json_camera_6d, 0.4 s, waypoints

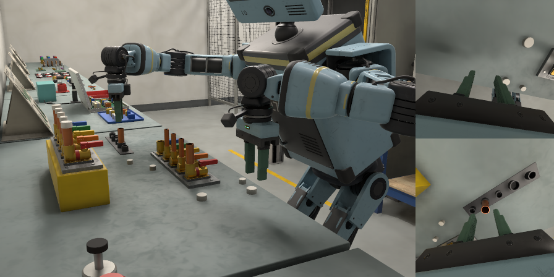R -310 -76 1481, 2 97 25, -9 -25 96, 39. L 111 76 974, 1 97 25, -42 -23 88, 44. Base. Camera 408, -1 -97 -25
{"right": {"position": [-0.310, -0.076, 1.481], "rotation": [-0.996, 0.041, -0.080, -0.088, -0.250, 0.964], "gripper": 0.039}, "left": {"position": [0.111, 0.076, 0.974], "rotation": [-0.908, 0.113, -0.403, -0.418, -0.225, 0.880], "gripper": 0.044}, "base": [0.000, 0.000, 0.000]}

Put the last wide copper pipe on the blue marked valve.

{"right": {"position": [-0.311, -0.065, 1.484], "rotation": [-0.996, 0.038, -0.082, -0.089, -0.252, 0.964], "gripper": 0.042}, "left": {"position": [0.111, 0.076, 0.974], "rotation": [-0.908, 0.113, -0.403, -0.418, -0.225, 0.880], "gripper": 0.044}, "base": [0.000, 0.000, 0.000]}
